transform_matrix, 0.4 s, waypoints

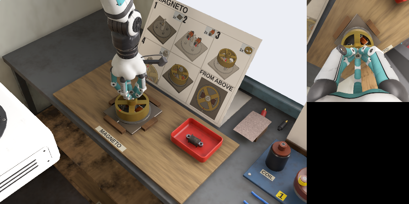R 516 116 108, 0 -1 -100, -99 17 0, 16, tips 0 -16 146, 15 -5 147, 9 13 147, -10 13 146, -15 -6 147. Camera 40 -462 817, 49 50 -71, 70 -71 -1
matrix: -0.169 -0.986 0.001 0.516 -0.986 0.169 -0.006 0.116 0.006 -0.002 -1.000 0.108; gripper: 0.016; thumb: 0.000 -0.016 0.146; index: 0.015 -0.005 0.147; middle: 0.009 0.013 0.147; ring: -0.010 0.013 0.146; little: -0.015 -0.006 0.147

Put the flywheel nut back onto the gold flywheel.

matrix: -0.169 -0.986 0.001 0.517 -0.986 0.169 -0.006 0.117 0.006 -0.002 -1.000 0.106; gripper: 0.001; thumb: -0.001 -0.012 0.144; index: 0.008 -0.002 0.143; middle: 0.003 0.007 0.143; ring: -0.005 0.006 0.141; little: -0.008 -0.002 0.142
